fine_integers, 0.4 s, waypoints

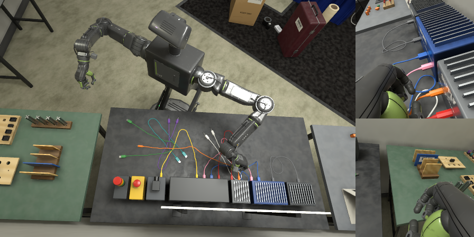R 360 -346 231, 4 38 -93, 100 -7 1, 4, tips 17 33 106, 18 61 108, 6 44 74, -10 40 66, -21 39 59. L 300 619 76, 32 19 -93, 59 -80 4, 5, tips 18 -33 107, 18 -62 108, 7 -43 74, -10 -40 65, -21 -39 59. Base. Camera 676 361 1258, -37 -16 -92, -52 86 6
35974,-34645,23113,-20834,-19519,-4215,394,1718,3327,10639,1807,6086,10790,631,4355,7411,-985,4010,6596,-2146,3924,5941,30013,61942,7561,-28578,-9526,-5645,472,1783,-3280,10655,1794,-6172,10766,661,-4333,7412,-986,-4045,6495,-2108,-3906,5903,0,0,0

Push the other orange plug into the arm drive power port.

35916,-34693,23122,-20826,-19509,-4222,397,1719,3320,10640,1795,6102,10797,622,4357,7399,-992,4026,6548,-2128,3923,5949,33970,51930,10131,-30198,-4861,-5878,438,1773,-3279,10729,1838,-6136,10808,659,-4335,7429,-987,-4045,6573,-2077,-3906,5921,-3,-2,1
